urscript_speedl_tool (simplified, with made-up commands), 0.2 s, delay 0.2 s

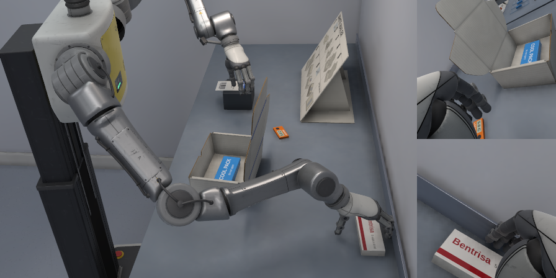R 330 958 952, 9 99 12, 99 -8 -12, 104, tips 9 -10 133, 25 112 134, 7 113 135, -11 113 131. L 37 835 1555, 4 100 -9, -40 10 91, 69, tips 12 -8 134, 25 -94 136, 6 -94 135, -11 -94 132. Base. Camera 988, -5 56 83, 100 8 0

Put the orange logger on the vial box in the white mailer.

right: speedl(in_tool([0.004, -0.008, 0.003, 0.02, -0.04, 0.00]), a=5)
right: rq_move(0)
right: set_thumb([0.000, 0.000, 0.000])
right: set_index([0.000, 0.000, 0.000])
right: set_middle([0.000, 0.000, 0.000])
right: set_ring([0.000, 0.000, 0.000])
left: speedl(in_tool([0.000, 0.000, 0.000, 0.00, 0.00, 0.00]), a=5)
left: rq_move(85)
left: set_thumb([0.000, 0.000, 0.000])
left: set_index([0.000, 0.000, 0.000])
left: set_middle([0.000, 0.000, 0.000])
left: set_ring([0.000, 0.000, 0.000])
set_base([0.000, 0.000, 0.00])
